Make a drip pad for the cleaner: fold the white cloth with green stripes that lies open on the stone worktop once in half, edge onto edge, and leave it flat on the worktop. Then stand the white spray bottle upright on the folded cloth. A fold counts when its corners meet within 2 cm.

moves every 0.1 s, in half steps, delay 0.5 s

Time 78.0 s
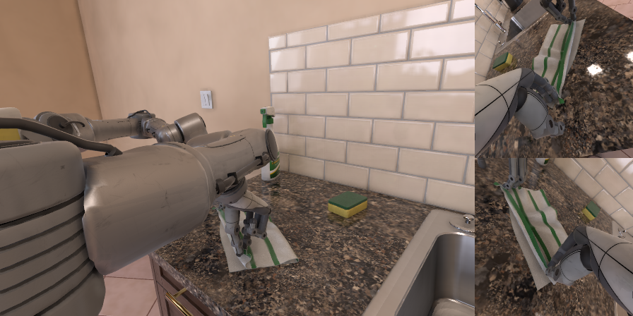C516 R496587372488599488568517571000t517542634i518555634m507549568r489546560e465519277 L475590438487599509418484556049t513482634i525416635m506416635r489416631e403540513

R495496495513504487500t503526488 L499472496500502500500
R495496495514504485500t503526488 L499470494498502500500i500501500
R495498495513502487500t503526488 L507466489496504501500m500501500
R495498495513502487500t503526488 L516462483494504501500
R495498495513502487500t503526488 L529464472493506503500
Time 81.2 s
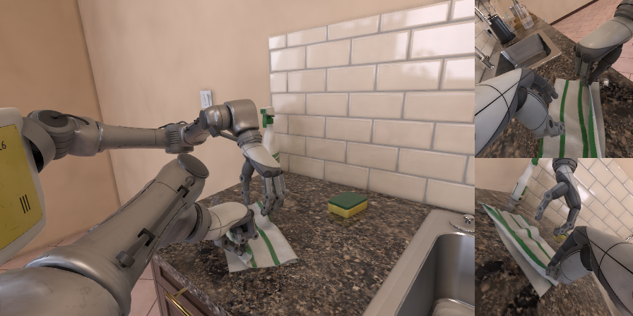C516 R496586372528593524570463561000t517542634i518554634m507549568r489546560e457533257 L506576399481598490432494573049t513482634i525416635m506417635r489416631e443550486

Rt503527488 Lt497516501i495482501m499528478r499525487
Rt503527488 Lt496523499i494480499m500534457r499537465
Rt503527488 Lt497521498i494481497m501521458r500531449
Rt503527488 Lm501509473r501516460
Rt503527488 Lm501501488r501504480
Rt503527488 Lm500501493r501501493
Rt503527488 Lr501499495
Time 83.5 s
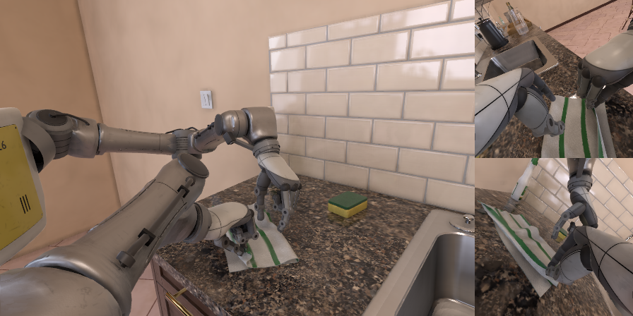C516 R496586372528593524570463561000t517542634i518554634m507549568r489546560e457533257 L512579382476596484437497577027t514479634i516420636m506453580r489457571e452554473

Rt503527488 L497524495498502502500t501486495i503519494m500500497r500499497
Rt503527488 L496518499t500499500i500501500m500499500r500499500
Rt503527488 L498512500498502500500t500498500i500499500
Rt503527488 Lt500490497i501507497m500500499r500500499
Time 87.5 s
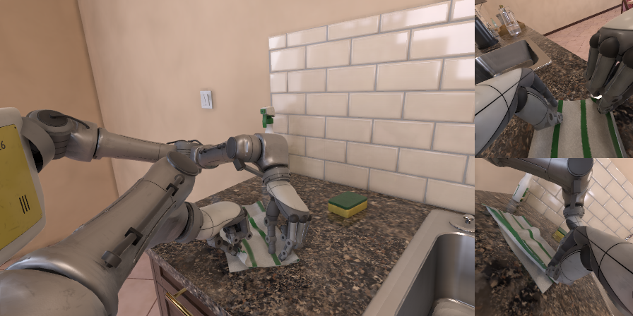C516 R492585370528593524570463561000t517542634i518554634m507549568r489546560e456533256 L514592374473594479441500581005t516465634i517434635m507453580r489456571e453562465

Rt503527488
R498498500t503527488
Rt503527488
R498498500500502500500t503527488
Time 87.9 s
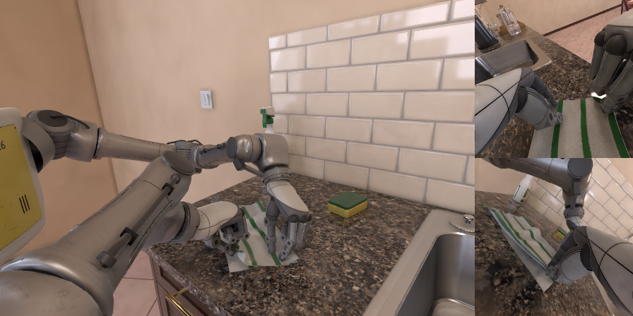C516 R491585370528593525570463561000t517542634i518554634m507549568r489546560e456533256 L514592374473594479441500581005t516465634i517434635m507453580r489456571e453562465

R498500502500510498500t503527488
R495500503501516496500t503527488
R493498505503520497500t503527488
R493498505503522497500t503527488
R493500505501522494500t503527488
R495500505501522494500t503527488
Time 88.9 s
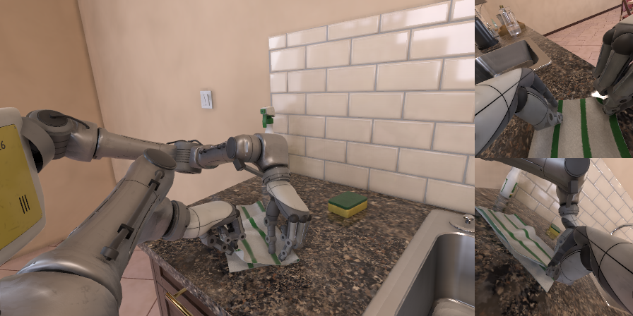C516 R490585371534592521578460549000t517542634i518554634m507549568r489546560e458538260 L514592374473594479441501581005t516465634i517435636m507453580r489456571e453563465

R493500505501522496500t503527488
R493500505501520496500t503527488
Rt503527488
R496500501498506498500t503527488
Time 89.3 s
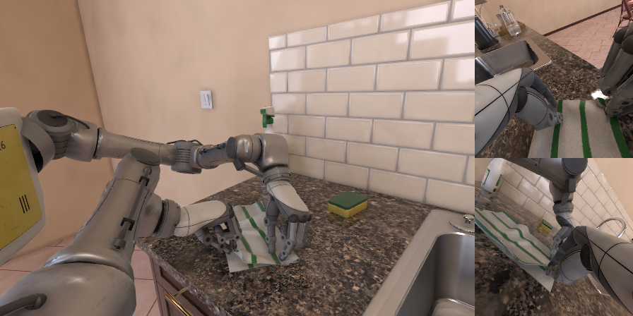C516 R490585371540590517583457535000t517543634i518554635m507549568r489546560e460542266 L514592374473594479441501581005t516465634i517434635m507453580r489456571e453563465

Rt503527488 L498504500i499498501
Rt503527488
Rt503527488 L498506500t500501501
Rt503527488
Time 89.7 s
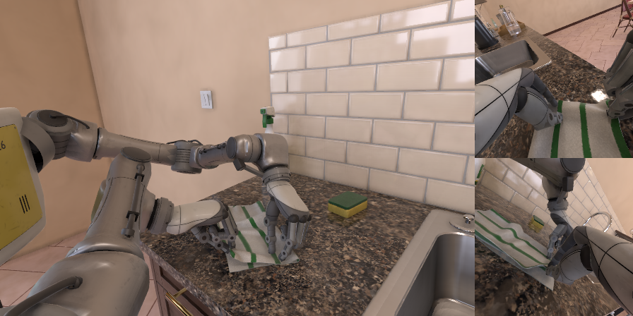C516 R489585372544589512586455522000t517543634i518554635m507549568r489546560e462546274 L514592374473594479441501581005t516464634i517434635m507453580r489456571e453562465

Rt503527488
Rt503527488 L498506500
Rt503527488
Rt503527488 L498498500
Rt503527488 L498492500
Rt503527488 L498486500t500502500
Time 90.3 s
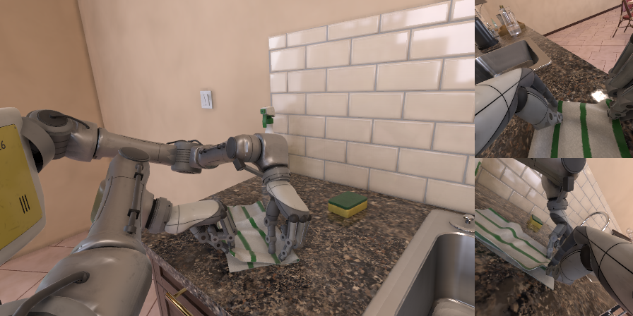C516 R488585372545589510586454521000t517543634i518554635m507549568r489546560e463547276 L514592374473594479441501581004t516464635i517434636m507453580r489456571e453562465

Rt503527488 L495478503502496498500t499504499i499496499
Rt503527488 L492474508502490498500t499507499i500494499
Rt503527488 L488470518505486497500t499509499i500491499
Rt503527488 L483468529507482497500t499509500i500491500
Rt503527488 L476468542507478495500
Rt503527488 L470472551509474496500
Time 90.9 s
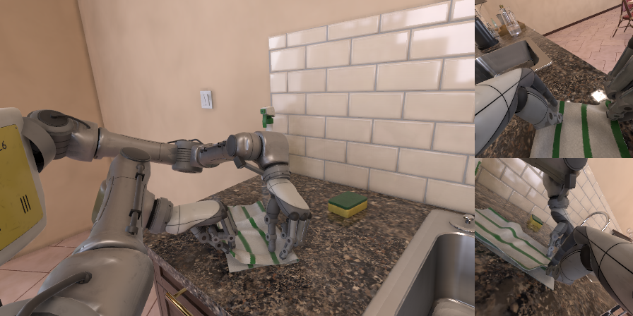C516 R489585372545589510586454521000t517543634i518554635m507549568r489546560e463547276 L515590374473594480441500581007t516466635i516432636m507453580r489456571e453562466

Rt503527488 L464476558512472494500
Rt503527488 L461478563512470494500
R498498498t503527488 L456482570512468494500
Rt503527488 L453486571513466495500
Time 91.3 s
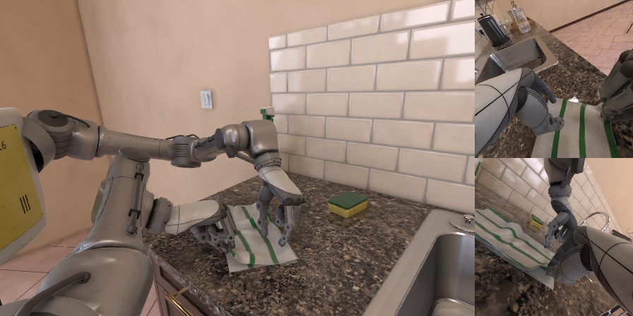C516 R489585372545589510586454521000t517543634i518554635m507549568r489546560e463547276 L512584379477595480432499573021t514475634i516423635m507453580r489456571e451559471

Rt503527488 L451492573513466497500
Rt503527488 L449496571513466497500
Rt503527488 L448500566513468495500
Rt503527488 L450502560513468495500
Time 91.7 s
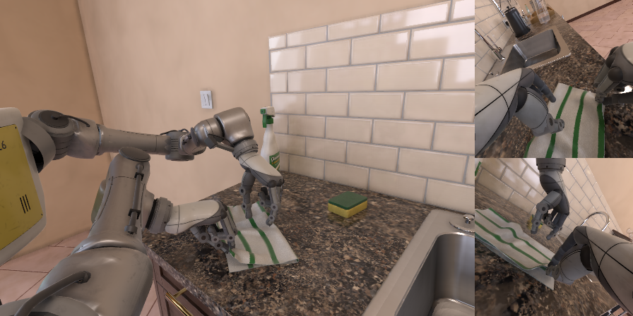C516 R489585372545589510586454521000t517543634i518554635m507549568r489546560e463547275 L505579393486598483417497556024t514477634i516421635m507453580r489456571e444556482

Rt503527488 L451506553511470496500
Rt503527488 L455508545511474496500
Rt503527488 L466508531509482498500
Rt503527488 L478506514506488499500e494518499
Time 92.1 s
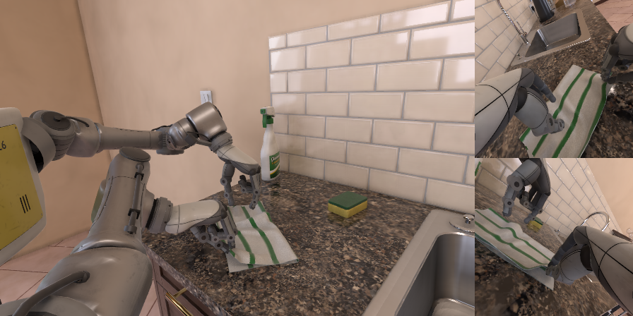C516 R489585372545589510586454521000t517543634i518554635m507549568r489546560e463546275 L495578408493599489406497533024t514477634i516421635m507453580r489456571e432553494

Rt503527488 L486500499507494495500e511616449
Rt503527488 L484504509507492497500e508708393
Rt503527488 L482512518504488501500e496704372
Rt503527488 L480516516503490503500e495642384
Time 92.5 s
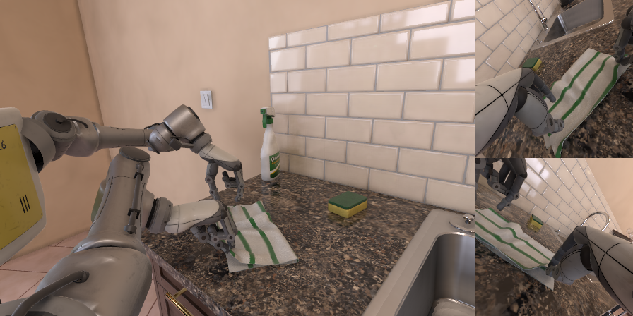C516 R489585372545589510586454521000t517543634i518554635m507549568r489546560e463546275 L486579420499600495401500513024t514477634i516421635m507453580r489456571e423552502

Rt503527488 L484510507505494503500e502570429
Rt503527488
Rt503527488
Rt503527488
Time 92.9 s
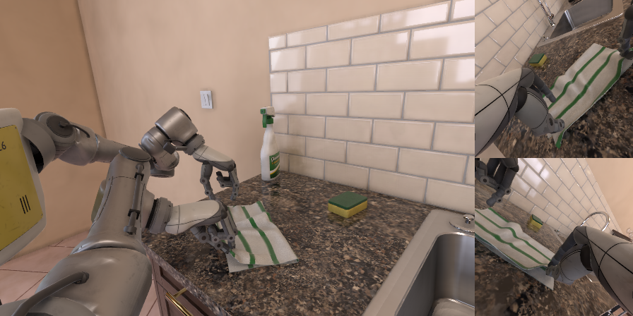C516 R489585372544589510586454521000t517543634i518554635m507549568r489546560e463547275 L483580422501600498400502506024t514477634i516421635m507453580r489456571e422574493

Rt503527488
Rt503527488
Rt503527488 L499498496
Rt503527488
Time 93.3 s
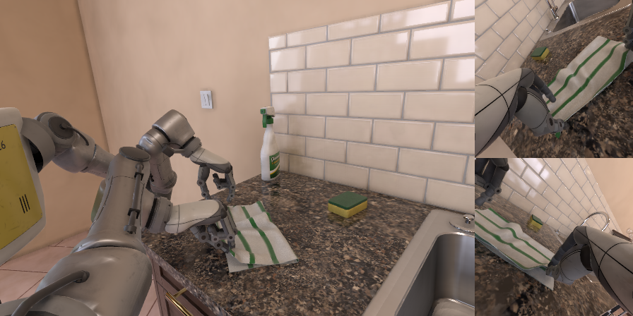C516 R489585372545589510586454521000t517543634i518554635m507549568r489546560e463546275 L480582424500600499400500502024t514477634i516421635m507453580r489456571e420593477

Rt503527488
Rt503527488
Rt503527488 L497498497
Rt503527488
R498500500t503527488
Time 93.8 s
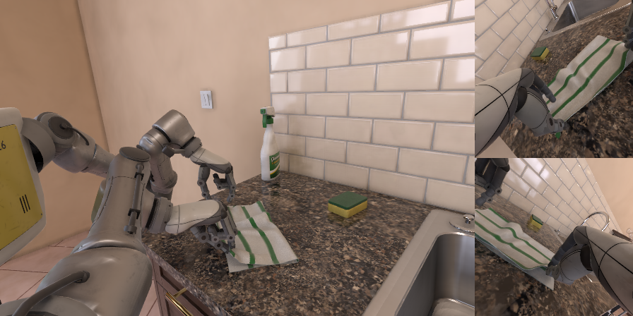C516 R489585372545589510586454521000t517543634i518554635m507549568r489546560e463547275 L481582424500600500400500502024t514477634i516421635m507453580r489456571e421592477

Rt503527488e498492498 L498500498e494496501
Rt503527488e502470500 Le487492501
Rt503527488e509442506 Le481488502
Rt503527488e511422513 Le477484503
Rt503527488e514408522 Le473482502
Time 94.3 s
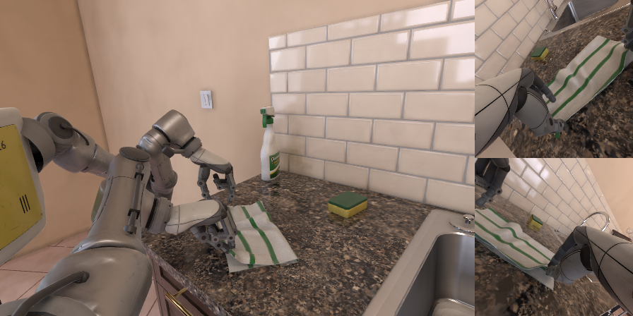C516 R489585372545589510586454521000t517543634i518554635m507549568r489546560e463546275 L481582424500600500400500502024t514477634i516421635m507453580r489456571e421592477

Rt503527488e516400530 L498500500e471480502
Rt503527488e514398540 Le469478503
Rt503527488e512400546 Le471476502
Rt503527488e510410547 Le473476502
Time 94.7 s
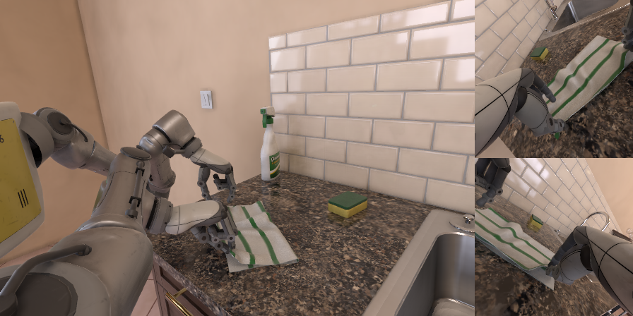C516 R489585372545589510586454521000t517543634i518554635m507549568r489546560e464540276 L481582424500600500400500502024t514477634i516421635m507453580r489456571e419591477

Rt503527488e508422547 Le475478501
Rt503527488e505438540 Le480482500
Rt503527488i505474487e501456531 L497496497e486486499
R497496497t503527488 Le494492499
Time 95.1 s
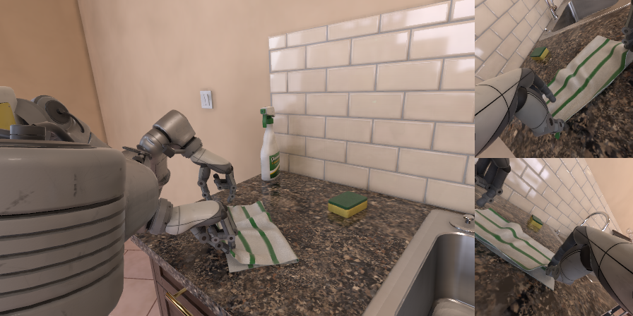C516 R489585372545589511586454521000t517543634i518554635m507549568r489546560e467520283 L481582424500600500400500502024t514477634i516421635m507453580r489456571e413586478

R498496498t503527488e501486506
Rt503528488
Rt503528488
Rt503528488
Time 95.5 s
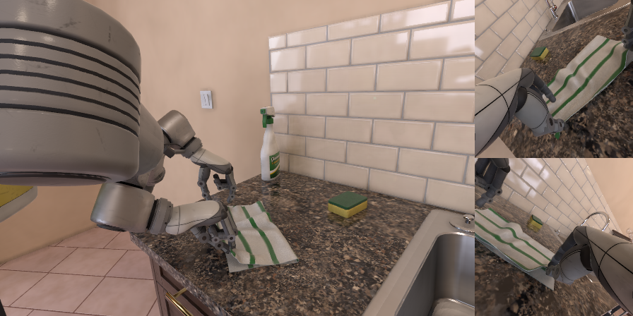C516 R489585372545589511586454521000t517543634i518554635m507549568r489546560e469504293 L481582424500600500400500503024t514477634i516421635m507453580r489456571e408582478

Rt503528487i505474486
Rt503528487
Rt503528487
Rt503528487 Lt500499500
